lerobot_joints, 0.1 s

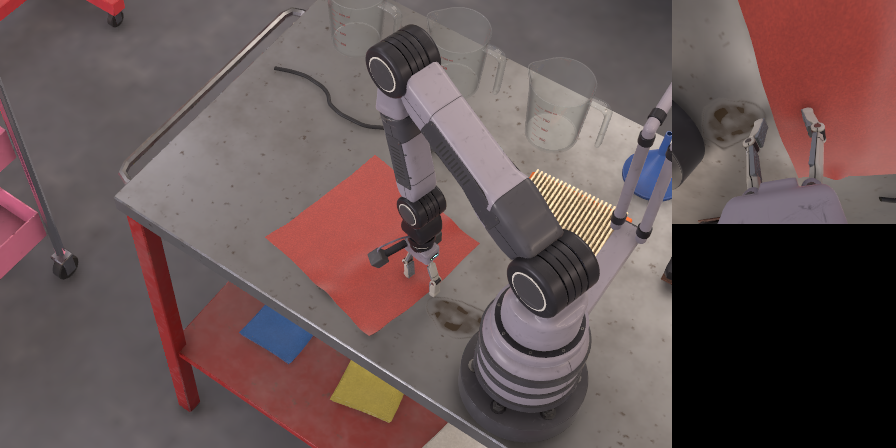R joints 14 59 140 0 -14 86, 235 -60 25, -9 2 -100, 98 -17 -9, 46. Camera -248 838 1656, 34 -46 -82, -81 -59 -1
{"j1.pos": 14.5, "j2.pos": 59.2, "j3.pos": 139.7, "j4.pos": -0.5, "j5.pos": -13.6, "j6.pos": 85.7, "grip.pos": 50}

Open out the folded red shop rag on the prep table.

{"j1.pos": 14.7, "j2.pos": 62.2, "j3.pos": 144.0, "j4.pos": -0.4, "j5.pos": -27.7, "j6.pos": 85.4, "grip.pos": 50}
